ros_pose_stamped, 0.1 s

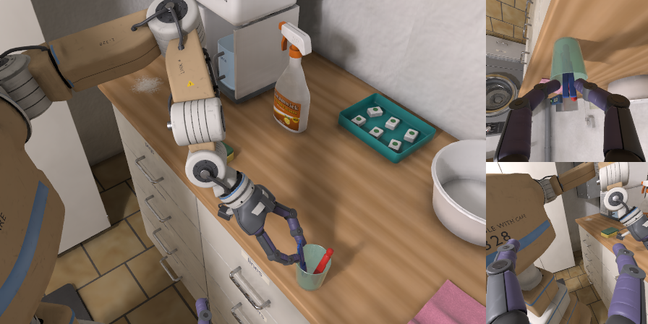R 350 -69 257, -52 85 -7, 84 50 -23, 126, tips 0 -74 146, 0 74 147. L 531 175 92, 69 -14 -71, 24 97 4, 18, tips 0 18 146, 0 -17 147. Camera 501 -295 784, -10 70 -71, 99 14 0
right_pose: {position: {x: 0.3500, y: -0.0692, z: 0.2574}, orientation: {x: -0.428, y: -0.593, z: -0.263, w: 0.629}}
right_gripper: {position: 0.1261}
right_thumb: {thumb_x: 0.0000, thumb_y: -0.0744, thumb_z: 0.1461}
right_index: {index_x: 0.0000, index_y: 0.0736, index_z: 0.1467}
left_pose: {position: {x: 0.5313, y: 0.1754, z: 0.0920}, orientation: {x: 0.121, y: 0.918, z: -0.029, w: 0.377}}
left_gripper: {position: 0.0182}
left_thumb: {thumb_x: 0.0000, thumb_y: 0.0181, thumb_z: 0.1463}
left_index: {index_x: 0.0000, index_y: -0.0166, index_z: 0.1466}

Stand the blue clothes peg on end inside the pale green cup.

right_pose: {position: {x: 0.3498, y: -0.0692, z: 0.2575}, orientation: {x: -0.428, y: -0.593, z: -0.263, w: 0.629}}
left_pose: {position: {x: 0.5316, y: 0.1754, z: 0.0926}, orientation: {x: 0.121, y: 0.918, z: -0.029, w: 0.377}}
left_gripper: {position: 0.0408}
left_thumb: {thumb_x: 0.0000, thumb_y: 0.0299, thumb_z: 0.1464}
left_index: {index_x: 0.0000, index_y: -0.0282, index_z: 0.1468}
